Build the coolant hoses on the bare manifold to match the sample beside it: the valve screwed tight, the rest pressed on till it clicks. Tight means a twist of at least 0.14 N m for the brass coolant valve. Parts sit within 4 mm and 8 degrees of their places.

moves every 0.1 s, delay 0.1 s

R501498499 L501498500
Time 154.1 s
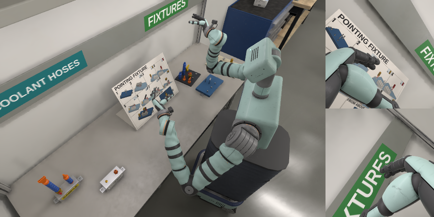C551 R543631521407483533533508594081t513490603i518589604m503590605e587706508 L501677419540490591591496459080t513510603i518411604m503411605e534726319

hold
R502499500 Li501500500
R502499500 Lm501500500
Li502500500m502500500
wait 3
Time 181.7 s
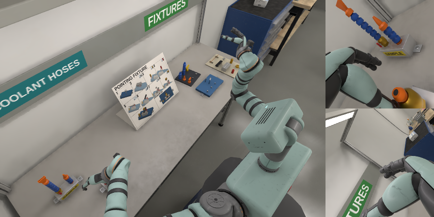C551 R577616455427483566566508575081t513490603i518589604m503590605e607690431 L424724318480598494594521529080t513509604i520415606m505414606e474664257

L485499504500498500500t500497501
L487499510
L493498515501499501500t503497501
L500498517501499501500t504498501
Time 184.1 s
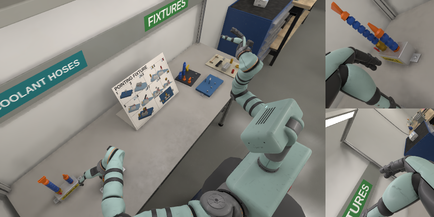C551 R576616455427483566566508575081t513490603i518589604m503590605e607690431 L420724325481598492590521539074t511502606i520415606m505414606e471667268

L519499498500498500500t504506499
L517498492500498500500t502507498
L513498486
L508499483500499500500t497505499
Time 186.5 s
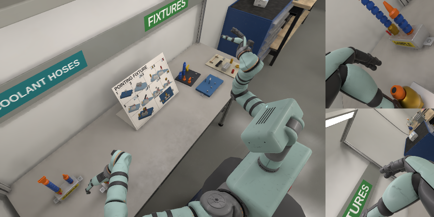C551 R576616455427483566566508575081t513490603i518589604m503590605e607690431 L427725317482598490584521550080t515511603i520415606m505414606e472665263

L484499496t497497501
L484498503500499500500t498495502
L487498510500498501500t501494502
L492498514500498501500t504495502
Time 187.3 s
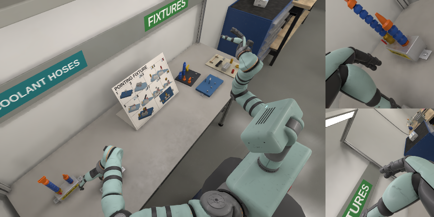C551 R576616455427483566566508575081t513490603i518589604m503590605e607690431 L420725323482598489582521553075t511503605i520415606m505414606e470668270

L518498503t503504499
L518498497t502506499
L516498491t500506499
L512498487t498505499
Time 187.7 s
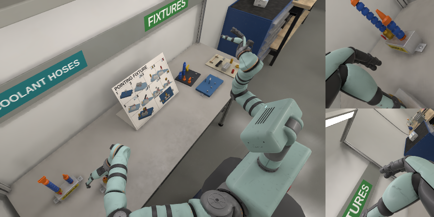C551 R576616456427483566566508574081t513490603i518589604m503590605e607690431 L427725324482598489582521553078t517506605i520415606m505414606e470667271

L507499491t497503499
Lt496502499
Lt496500500
L501498499t496500500
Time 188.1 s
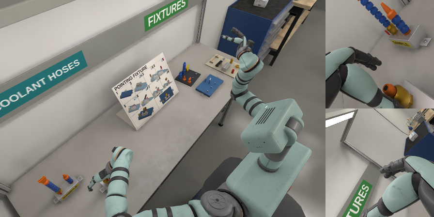C551 R576616455427483566566508575081t513490603i518589604m503590605e607690431 L429725321482598489582521553080t515509604i520415606m505414606e471665268

L502498499500500499500t497498501i500501500m500502500
L505499501501500498500t498501500i500507500m500507500
L507500504503500497500i500510500m500511500
L509500505504500495500i501510500m500511500
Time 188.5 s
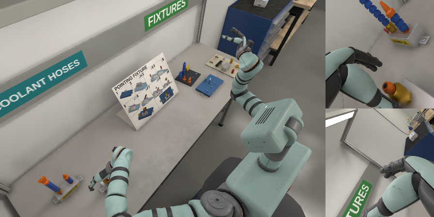C551 R576616455427483566566508575081t513490603i518589604m503590605e607690431 L430726321484598490582519554077t513509604i519420606m505419606e471665268

L510501505503500494500t500496501i500499499m500501499
L507501505504500494500t500489503i500501500m500502500
L503501506504500494500t500492501i500503500m500504500
L501501505504500494500t500489500
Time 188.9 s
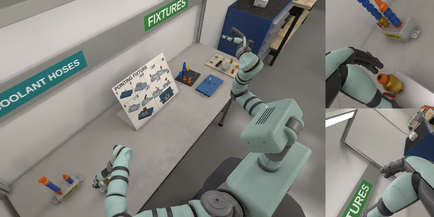C551 R576616455427483566566508575081t513490603i518589604m503590605e607690431 L434727324493600496583508555066t513504605i520424606m505425605e471665268

L499500504504500494500t500492499i500503500
Li500499500m501500500
L501499500501500499500t500498500i500504499m500503499
Lt500499500i500501500m500501500
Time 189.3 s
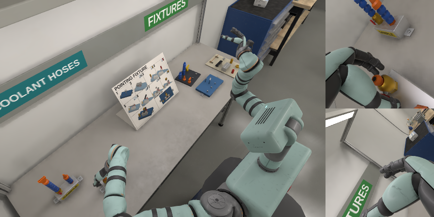C551 R576616455427483566566508575081t513490603i518589604m503590605e607690431 L433728326500600500584500555053t513495605i520428606m505429605e471666268

L501498500t500497500i500499500m500501500
Lt500499500i500502500m500502500
Lt500496500i500504500m500505500
Lt500496500i500505500m500505500
Lt500496500i500505500m500505500
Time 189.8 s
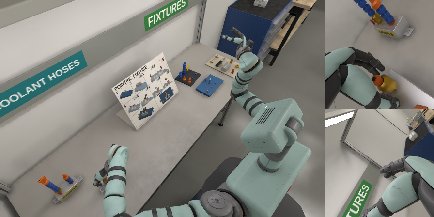C551 R576616455427483566566508575081t513490603i518589604m503590605e607690431 L433728326500600500584500555046t513492605i520432605m505433605e471666268

Lt500496500i500505500m500505500
Lt500496500i500505500m500505500
Lt500496500i500505500m500505500
Lt500495500i500505500m500505500
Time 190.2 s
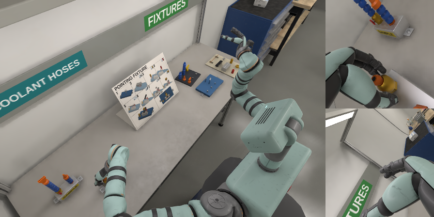C551 R576616455427483566566508575081t513490603i518589604m503590605e607690431 L433728326500600500584500555035t513487605i520438605m505440605e471666268

Lt500495500i500505500m500505500
Lt500495500i500505500m500505500
Lt500495500i500505500m500499500
Lt500495500i500506500m500499500
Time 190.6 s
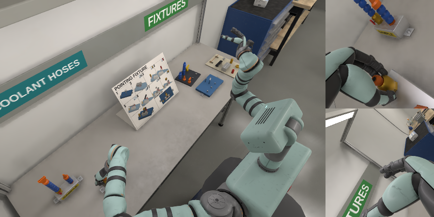C551 R576616455427483566566508575081t513490603i518589604m503590605e607690431 L433728326500600500584500555025t513481605i520444606m505443606e471666268

Lt500495500i500501500
Lt500495500
Lt500495499i499506499m500503499
Lt501485496i498512497m500508497
Lt502482494i498514496m500511496
Lm500509497
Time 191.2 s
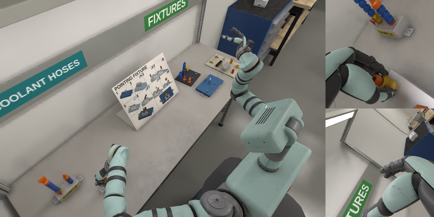C551 R576616455427483566566508575081t513490603i518589604m503590605e607690431 L433728326500600500584500555019t513476605i520446606m505444605e471666268

Lt501481494i498514496m500510497
hold
hold
L502498500t502478492i498514495m499510496
Lt502476490i497516494m499512495
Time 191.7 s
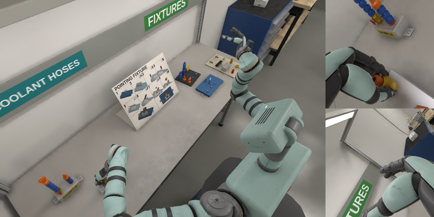C551 R576616455427483566566508575081t513490603i518589604m503590605e607690431 L433728326500600500584500555018t513476605i520446606m506444605e471666268

L502498500500502500500t503473489i497517494m499513495
L502498500500511500500
L502498499500521500500
L502498499500525500500
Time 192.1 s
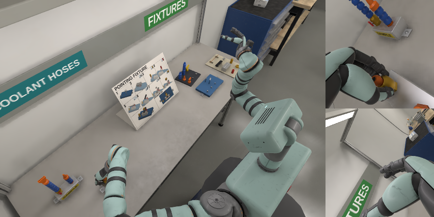C551 R576616455427483566566508575081t513490603i518589604m503590605e607690431 L433728326500600500587500549017t513476604i521447606m505445605e471666266

L502498499500526500500
L502498500500526500500
L501498500500526500500
L501498500501527500500
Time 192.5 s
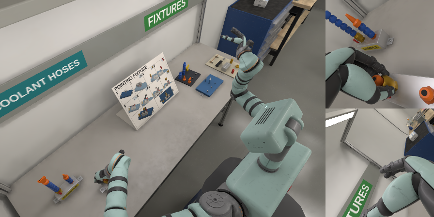C551 R576615455427483566566508575081t513490603i518589604m503590605e607690431 L433728326500600500599500512017t515476604i521447606m504445605e473665257

L502498500501526500500t498474489i496516493
L502498500500526500500
L502498500500525500500
L502498500500515500500t494475489i498517493m501510495
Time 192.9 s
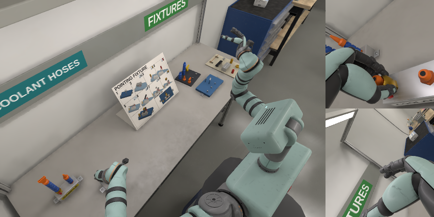C551 R576615455427483566566508575081t513490603i518589604m503590605e607690431 L433728326500600500596500472016t518475604i519446606m504446605e477662250

hold
hold
L502498501500512500500t493471488i498520493m500512495
L502498500500522500500t493469485i498521492m500513494
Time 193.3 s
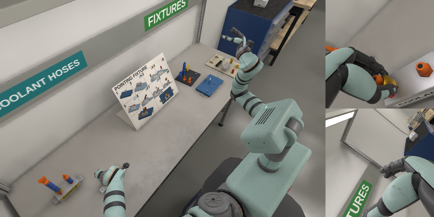C551 R576616455427483566566508575081t513490603i518589604m503590605e607690431 L433728325500600500592500460016t519475604i519446606m505446605e478662248

L502498500500516500500t493468485
Li495515494m501515493
L500498498t493469485i494509496m501516492
Lm500517492
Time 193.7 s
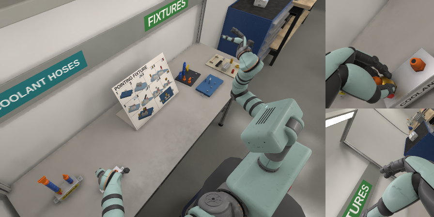C551 R577616455427483566566508574081t513490603i518589604m503590605e607690431 L434728326499600500581500442011t518474604i523454604m504445605e479661246

L499498497500500500500t497477490i498508496m499513494
L500498498t498492498i500503499m500505499
L501498499t501501500i501499500m501500500
Lt500501500i500499500m500499500
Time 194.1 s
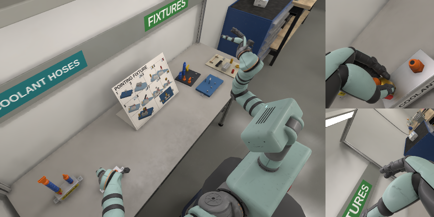C551 R577616456427483566566508575081t513490603i518589604m503590605e607690431 L434728327500600500581501441012t516474604i521453604m505444605e479661246

Lt500502500i500498500m500499500
Lt500502500i500498500m500498500
L501498499500499500500t499505499i500492500m500495499
L501498499500493500500t497512500i500483500m500489499
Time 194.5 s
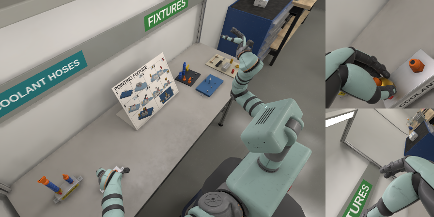C551 R576616455427483566566508575081t513490603i518589604m503590605e607690431 L434728327500600500581500441017t517476604i522450605m505442606e479661246

L501498499500486500500t495519499i499479500m500486499
L500498499500483500500t496515500i499486500m500491500
L501498499500483500500t498506500i499494500m500497500
L501498500500483500500
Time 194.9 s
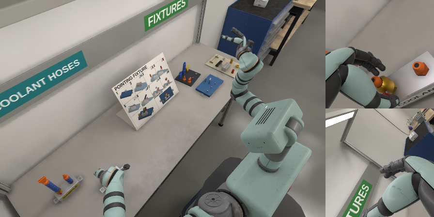C551 R576616455427483566566508575081t513490603i518589604m503590605e607690431 L434728326500600500590500457050t513492604i521430605m505429605e478662248

L501498500500483501500t500498500
L501499499500483500500
L501499499500482500500i499500500e495503513
L500498499500483500500
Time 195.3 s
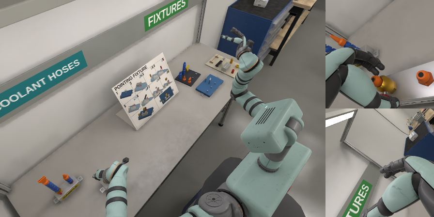C551 R576616455427483566566508575081t513490603i518589604m503590605e607690431 L434728326500600501598500482051t513493604i521429605m505429605e476663251

L500498499499483500500
L501499500499483500500
L501498500500483501500
L501498500500483501500
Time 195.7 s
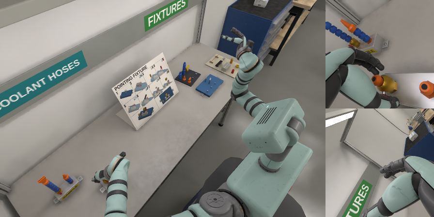C551 R576616455427483566566508575081t513490603i518589604m503590605e607690431 L433728326500600500600500509050t513492604i520429605m505429605e474665256

L502498500500483500500
L502498499500483500500
L501498499499484501500
L501497497497490505500
